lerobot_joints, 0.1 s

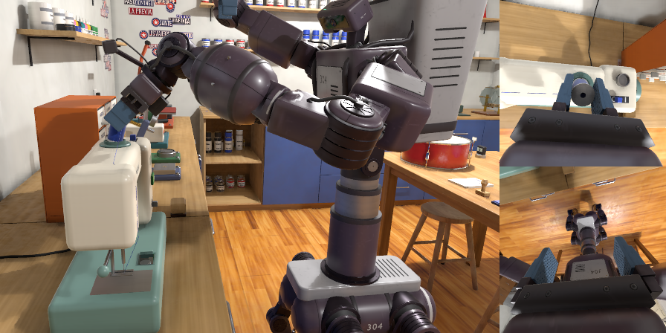R joints 116 47 -58 98 -59 110 -94, 458 -23 564, 0 0 -100, 0 -100 0, 94. L joints 53 63 -28 101 54 -73 35, 712 331 323, 70 -6 -71, -8 -100 1, 31. Torso joints 258. Camera 594 1146 445, -17 -95 -26, -98 17 3
{"right_j1.pos": 115.8, "right_j2.pos": 46.7, "right_j3.pos": -57.5, "right_j4.pos": 98.3, "right_j5.pos": -58.9, "right_j6.pos": 109.6, "right_j7.pos": -93.5, "right_grip.pos": 100, "left_j1.pos": 53.4, "left_j2.pos": 62.6, "left_j3.pos": -28.0, "left_j4.pos": 100.7, "left_j5.pos": 53.6, "left_j6.pos": -73.3, "left_j7.pos": 35.3, "left_grip.pos": 33, "t1.pos": 258.4}

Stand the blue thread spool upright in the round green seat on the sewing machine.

{"right_j1.pos": 115.9, "right_j2.pos": 46.6, "right_j3.pos": -57.5, "right_j4.pos": 98.2, "right_j5.pos": -58.9, "right_j6.pos": 109.6, "right_j7.pos": -93.5, "right_grip.pos": 100, "left_j1.pos": 57.7, "left_j2.pos": 61.2, "left_j3.pos": -30.0, "left_j4.pos": 95.5, "left_j5.pos": 59.0, "left_j6.pos": -79.7, "left_j7.pos": 32.2, "left_grip.pos": 24, "t1.pos": 258.1}
